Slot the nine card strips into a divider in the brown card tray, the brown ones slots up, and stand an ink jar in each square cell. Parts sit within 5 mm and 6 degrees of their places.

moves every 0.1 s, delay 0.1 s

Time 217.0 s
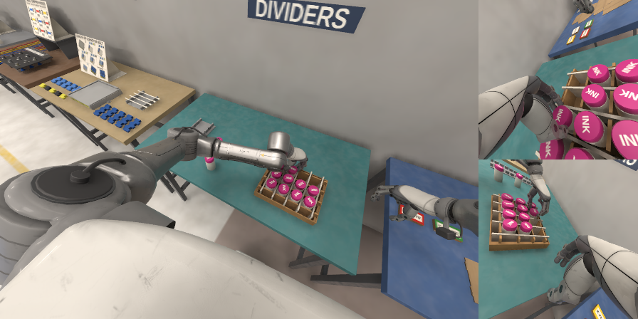C553 R630639301500600500473500596055t513515634i526586636m507587635r489543571e653531215 L564659355502600504404503473038t514478634i525424635m506424635r489453561e451602342

Lt499478495
Lt499478495
L499501500t499489498i500505499m500506498
Lt500499500i500500501m499500500
Lt500501500i500499500m500499500
Lm500499500
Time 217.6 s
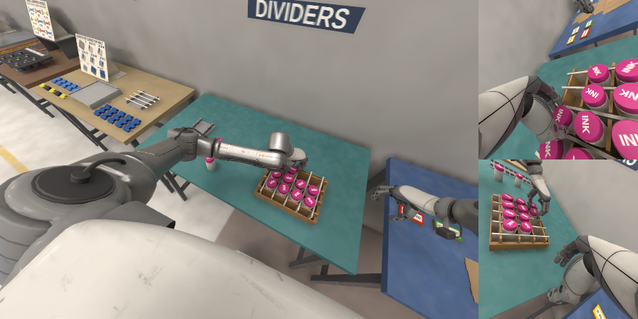C553 R630639302500600500473500596055t513515634i526586636m507587635r489543571e653531215 L564659356502600504404503473040t514480634i526423635m506423635r489453561e451602342

Li500499499m500499500
L498499499t500501500i500498500m500499500
L498492499t499504500i500494500m500495500
L498482499t499507500i500492500m500492500r500502505
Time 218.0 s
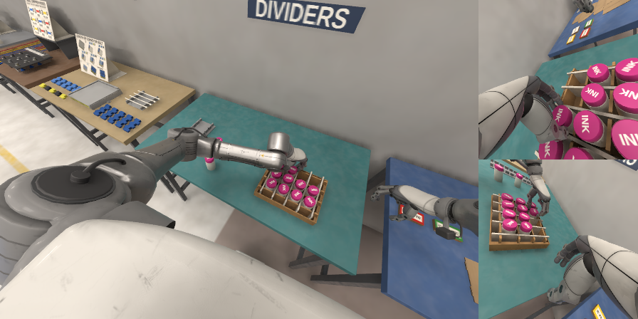C554 R630639302500600500473500596055t513515634i526586636m507587635r489543571e653531215 L564660355502600504404503473043t513481634i526421635m506421635r489453561e451602342

L497473500t499504500r500501506
L495469500r500501506
L486473502t500499500r500501505
L471482505499500500500r500502504e474484508
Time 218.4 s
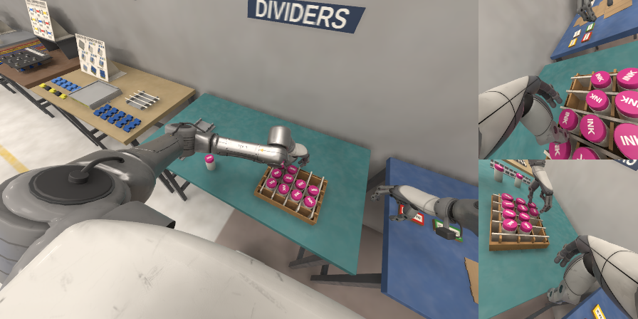C553 R630639301500600500473500596055t513515634i526586636m507587635r489543571e653531215 L563652355502600504404503473056t513486634i526414635m506414635r489455566e449598345

L457492507r500501503e461486505
L448498508
L445502509r500500501
L445503509499500501500
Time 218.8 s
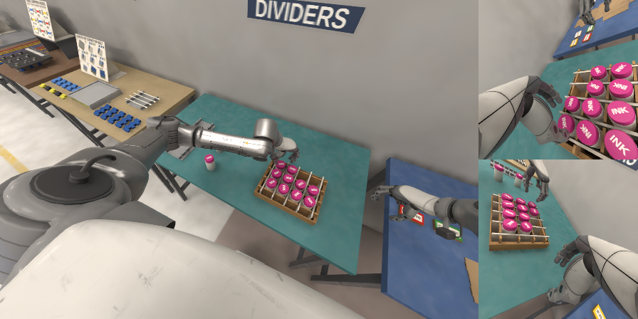C554 R630639301500600500473500596055t513515634i526586636m507587635r489543571e653531215 L548646358502600503404503473055t513485634i526413635m506414635r489456571e434593346

L446504509
L446504509
L445504509
L445504509498500500500
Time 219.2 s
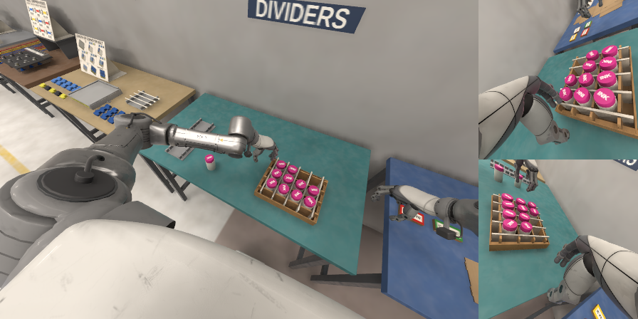C553 R630639301500600500473500596055t513515634i526586636m507587635r489543571e653531215 L526647362502600503404502473055t513485634i526413635m506414635r489457571e413587342

L446503509
L445503509499500501500
L446504509
L446504509499500501500e470467488
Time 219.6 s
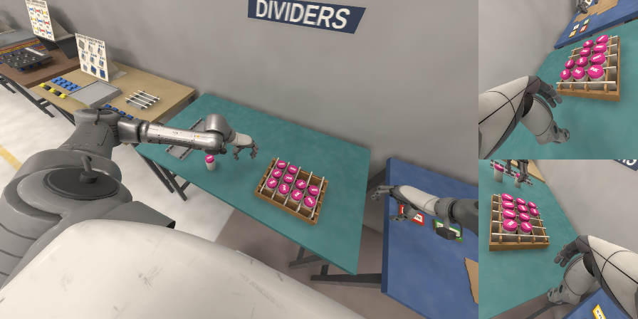C553 R630639302500600500473500596055t513515634i526586636m507587635r489543571e654531215 L506649365502600502404502473055t513485634i526413635m506414635r489457571e396578336

L446504509
L446503509
L448504508499500501500
L451503508
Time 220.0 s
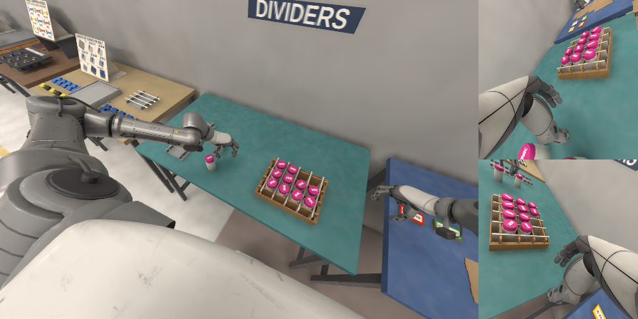C553 R630639302500600500473500596055t513515634i526586636m507587635r489543571e654531215 L484651369501600501404501473055t513485634i526413635m506414635r489457571e383565330

L459502507
L469502504
L481501502
hold
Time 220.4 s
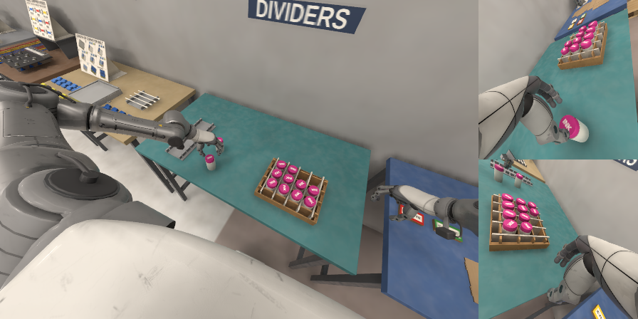C553 R631639302500600500473500596055t513515634i526586636m507587635r489543571e654531215 L465652372501600500404501473055t513485634i526413635m506414635r489457571e378554326

hold
L500499499
hold
hold
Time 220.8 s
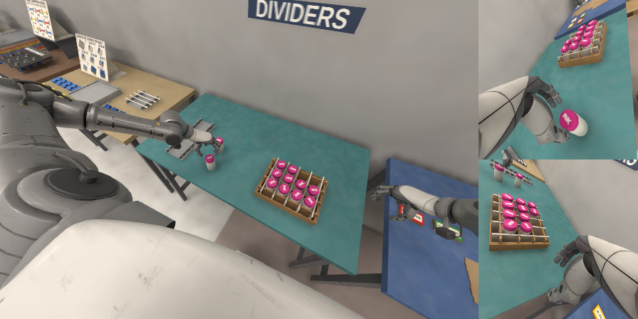C553 R631639302500600500473500596055t513515634i526586636m507587635r489543571e654531215 L462652373500600500404500473055t513485634i526413635m506414635r489457571e377553325

hold
hold
L501500498
hold
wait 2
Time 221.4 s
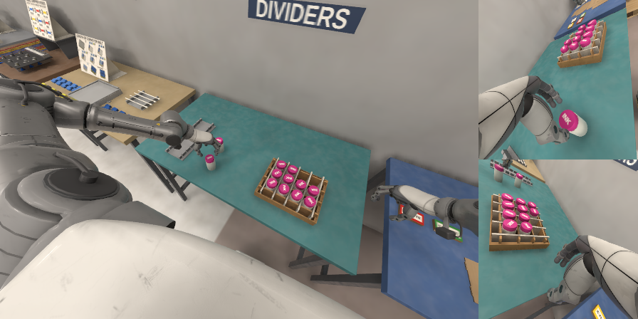C553 R631639302500600500473500596055t513515634i526586636m507587635r489543571e654531215 L462652372500600500404500473055t513485634i526413635m506414635r489457571e377553325

L500506498
L501512497
L501516497
L500516498
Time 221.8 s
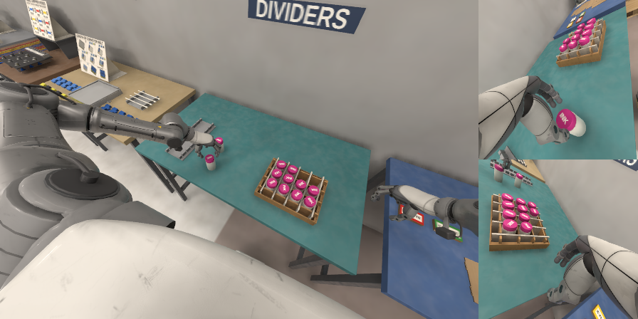C553 R631639302500600500473500596055t513515634i526586636m507587635r489543571e654531215 L463656372500600500404500473055t513485634i526413635m506414635r489457571e378555326

L499512499
L499507499
L499503499500500500500
hold
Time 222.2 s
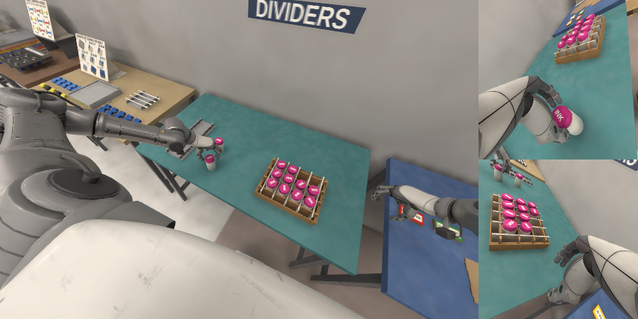C554 R631639302500600500473500596055t513515634i526586636m507587635r489543571e654531215 L462661372500600500404500473055t513485634i526413635m506414635r489457571e379559326

hold
Lt500498500i500502500m500502500
L500500499t501495500i500505500m500505500
L500501499t501492500i500508500m500508500
Lt502490500i500510500m500510500
L500501498t501493500i500511500m500511500
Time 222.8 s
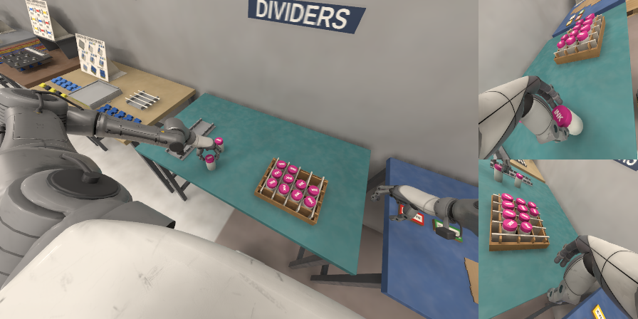C553 R631639302500600500473500596055t513515634i526586636m507587635r489543571e654531215 L462661372500600500404500473046t513481634i526418635m506418635r489457571e379560326

L500499498t500497499i499500500m500501499
L499489498t501488497i499501499m500502498r500500497
L499478499t502479495i499504498m500505497
L502468499t501480496i499508498m500509497r500500497
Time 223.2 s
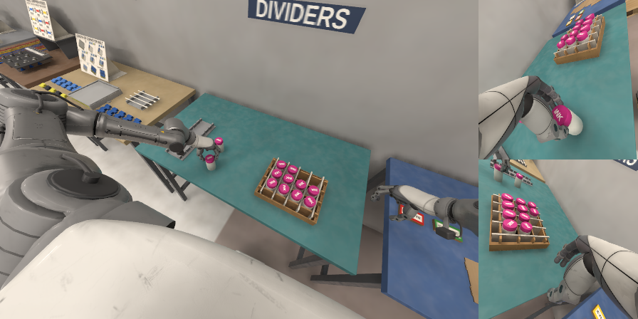C553 R631639302500600500473500596055t513515634i526586636m507587635r489543571e654531215 L462661372500600500404500473041t514479634i526423636m506422636r489457571e379559326

L507465498t501481496i499512498m500512497r500500497
L521467495t501481496m500513497r500500497
L535473491t501481496r500500497
L547479488t501479495i499510498m500511497r500499497
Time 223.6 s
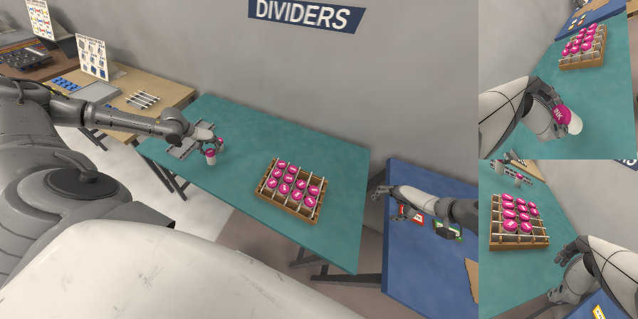C553 R631639302500600500473500596055t513515634i526586636m507587635r489543571e654531215 L466647371500600500404500473038t514477634i526423635m506422635r489457566e378552325

L553483487t501479495r500499497
L556485487t501479495r500499497e526523522
L556486487t501479495
L555487486t501479495r500499498
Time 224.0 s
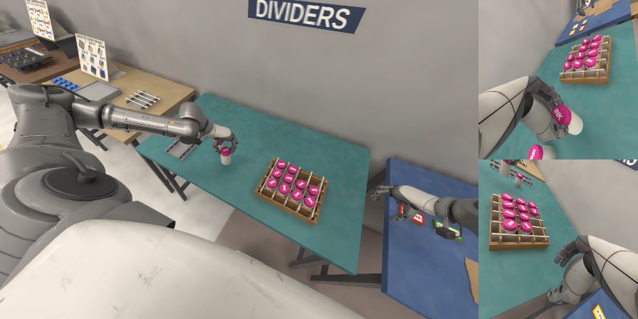C554 R631639302500600500473500596055t513515634i526586636m507587635r489543571e654531215 L487640367500600500404500473038t514477634i526423635m507422635r489455562e385560332

L555487486t501479495
L555486487t501479495r500498499
L554487487t501479495
L554487487t501479495
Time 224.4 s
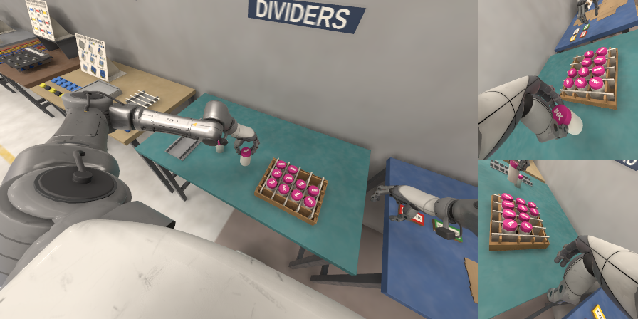C554 R630640302500600500473500596055t513515634i526586636m507587635r489543571e654531215 L510635362500600500404500473038t514477634i526423635m507422635r489454560e400570341

L554487486t501479495
L553490487t501479495e551511517
L551493488t501479495
L551495487t501479495
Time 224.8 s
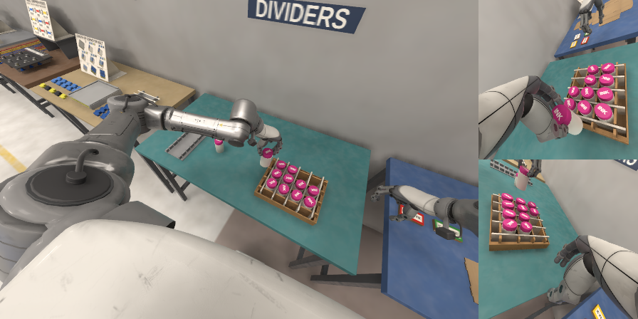C554 R630639301500600500473500596055t513515634i526586636m507587635r489543571e653531215 L533630357500600500404500473038t514477634i526423635m507422635r489453560e420576349

L553496486t501479495
L555498486t501479495
L555499487t501479495
L552503487t501479495
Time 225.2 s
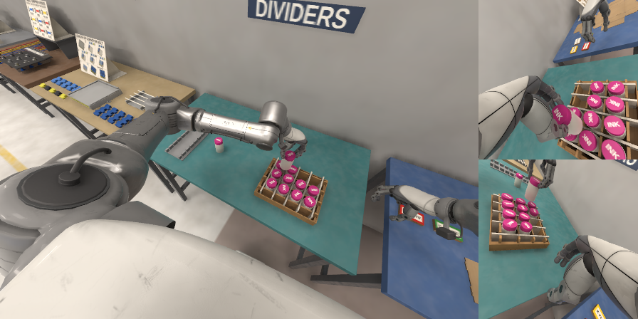C554 R630639301500600500473500596055t513515634i526586636m507587635r489543571e653531215 L553629353500600499404499473038t514477634i526423635m507422635r489453560e443581353

L547507488t501479495
L533516492t501479495e535510492
L518523495t501479495
L505525498t501479495
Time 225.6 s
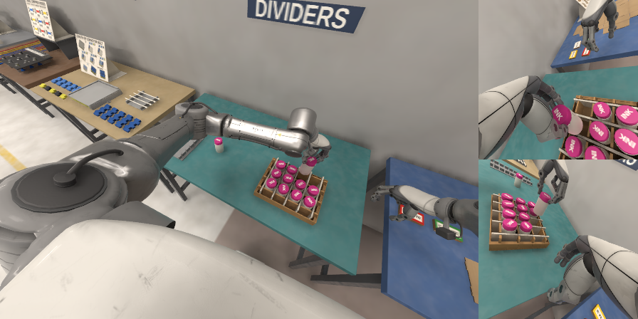C554 R630639301500600500473500596055t513515634i526586636m507587635r489543571e653531215 L574632348499600499404499473038t514477634i526423635m507422635r489453560e462584351

L499522500t501479495
L497513500t501479495
L497506499t501479495
L499500499t501479495
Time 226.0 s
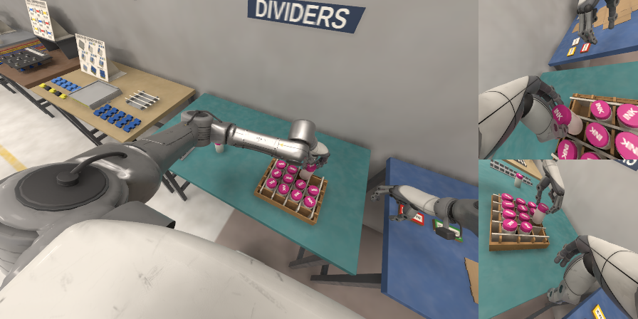C554 R630639301500600500473500596055t513515634i526586636m507587635r489543571e653531215 L577642348500600500404500473038t514477634i526423635m507422635r489453560e464590348

Lt501479495
Lt501479495
Lt501479495
Lt501479495
Lt501479495
L497498500t501479495
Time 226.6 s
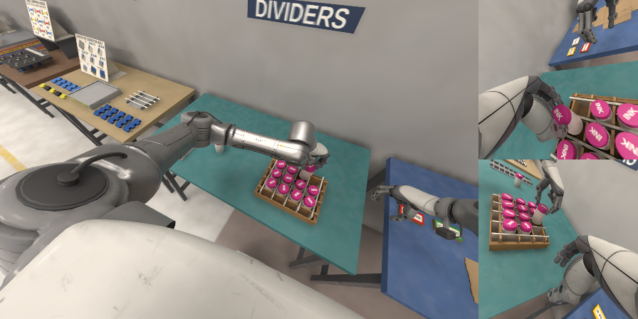C554 R630639301500600500473500596055t513515634i526586636m507587635r489543571e653531215 L577642348500600500404500473038t514477634i526423635m507422635r489453560e464590348

Lt501479495
Lt501479495
Lt501479495
Lt501479495
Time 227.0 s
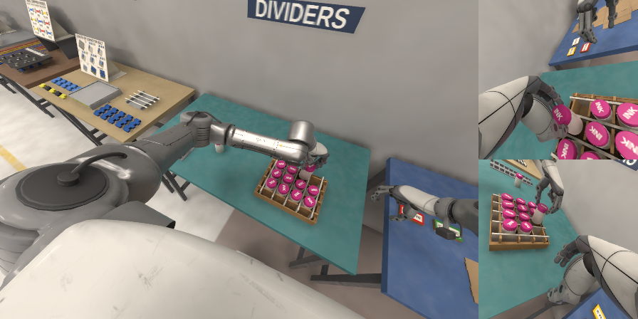C554 R630639301500600500473500596055t513515634i526586636m507587635r489543571e653531215 L577642348500600500404500473038t514477634i526423635m507422635r489453560e464590348

Lt501479495
L498500500t501479495
L497502500499500499500t501479495
L496504500t501479495
L497504500500500499500t501479495
L498505499t501479495
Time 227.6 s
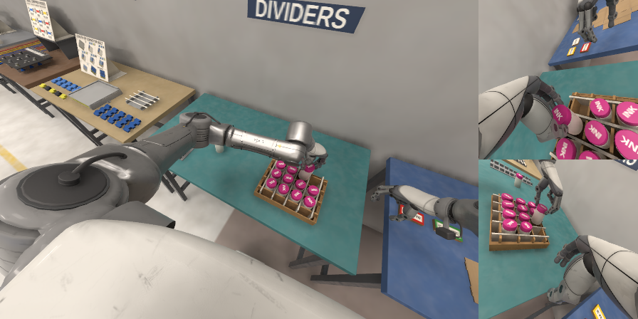C554 R630639301500600500473500596055t513515634i526586636m507587635r489543571e653531215 L576644348501600499404501473038t514477634i526423635m507422635r489453560e463591348

L498508499t501479495
L498514499t501479495
L499520499t501479495
L499524499t501479495m500511496
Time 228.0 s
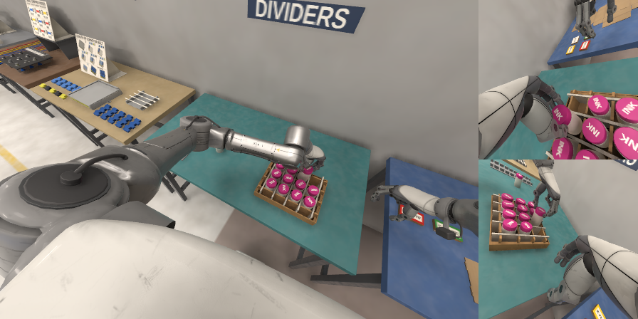C553 R630639301500600500473500596055t513515634i526586636m507587635r489543571e653531215 L576649348501600499404501473038t514477634i526423635m507422635r489453560e462593346

L499525499500500499500t501479495
L498521499t501479495
L498515499t501479495
L498507500t501479495
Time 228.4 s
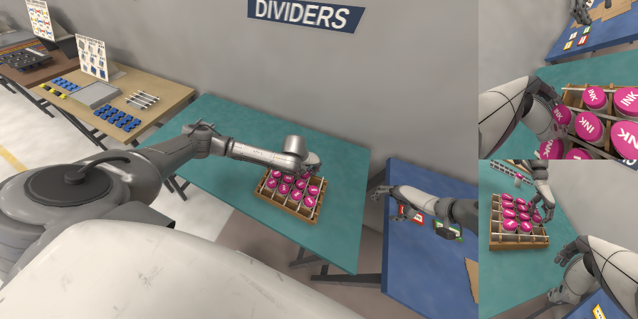C554 R630639301500600500473500596055t513515634i526586636m507587635r489543571e653531215 L576659348502600499404501473038t514477634i526423635m507422635r489453560e463599343

L499502499t501479495
Lt501479495
Lt501479495
Lt501479495
Lt501479495
Lt501479495
L499500499t501479495
Lt501479495
Lt501479495
